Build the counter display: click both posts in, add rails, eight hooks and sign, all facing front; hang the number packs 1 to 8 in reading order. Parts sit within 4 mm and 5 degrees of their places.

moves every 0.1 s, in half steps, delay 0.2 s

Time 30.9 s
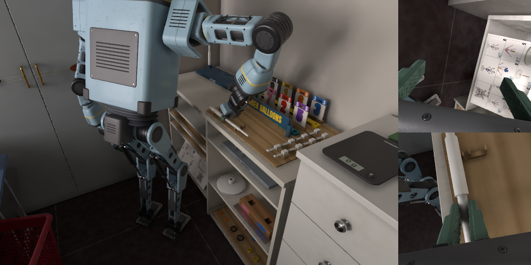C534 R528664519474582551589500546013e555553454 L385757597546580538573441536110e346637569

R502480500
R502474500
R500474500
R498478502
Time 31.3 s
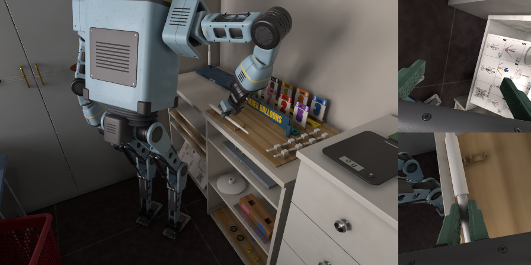C534 R528660519474582551589500546013e553550454 L385757597546580538573441536110e346637569

R500488502
R500496500
hold
hold
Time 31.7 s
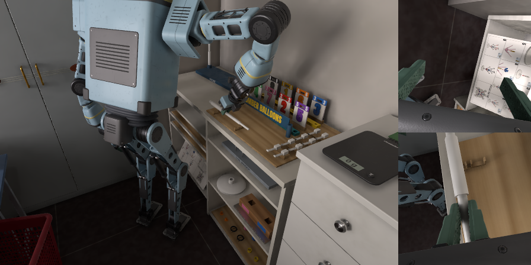C534 R528656519474582551589500546013e551546452 L385757597546580538573441536110e346637569

hold
hold
Re495504493
hold
R507498505500498498500
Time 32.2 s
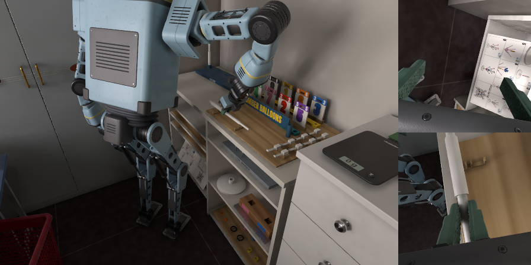C534 R528656519474582551589500546013e551546452 L385757597546580538573441536110e347637569

R513496510501494494500
R521494519502490490500e514492516
R526490526502486488500e517490523
R534486531504484484500e523484532
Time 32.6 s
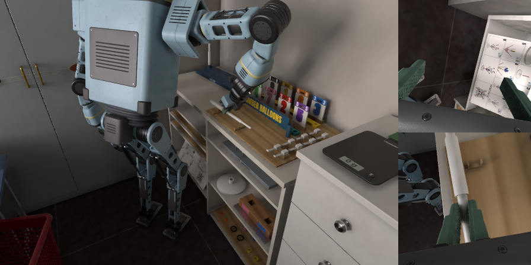C534 R530656521475582551587497549013e552545453 L385757597546580538573441535110e347637569

R541484539505480481500e525482534
R546480545505478479500e516490525
R545476549504476476500
R547472552504476474500
